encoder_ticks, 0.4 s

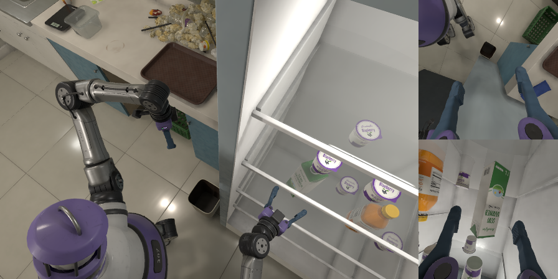R joints 100 17 -92 84 -137 39 -117, 672 62 150, 79 53 -32, -55 83 2, 100. L joints 7 129 26 107 138 -104 30, 315 370 250, 0 0 -100, 0 100 0, 100. Torso joints 145. Camera 402 -76 1010, 5 45 -89, 98 -20 -4
3183,2239,999,3007,486,2490,715,100,2124,3513,2341,3263,3620,864,2391,100,145

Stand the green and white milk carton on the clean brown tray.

3148,2226,1009,2989,396,2457,748,100,2124,3513,2341,3263,3620,864,2391,100,145
